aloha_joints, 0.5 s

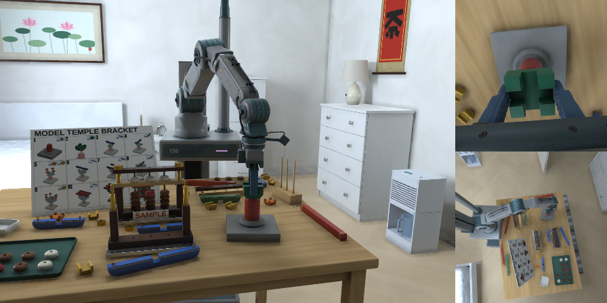R joints -13 57 10 69 -10 55 -63, 670 207 896, 0 0 -100, 100 -4 0, 56. Torso joints 560. Base. Camera 1716 80 1217, -98 5 -20, 5 100 1
[-0.234, 0.988, 0.170, 1.204, -0.172, 0.966, -1.105, 0.51, 0.560, 0.000, 0.000, 0.000]

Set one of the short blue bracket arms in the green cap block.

[-0.229, 0.985, 0.175, 1.214, -0.168, 0.957, -1.109, 0.62, 0.560, 0.000, 0.000, 0.000]
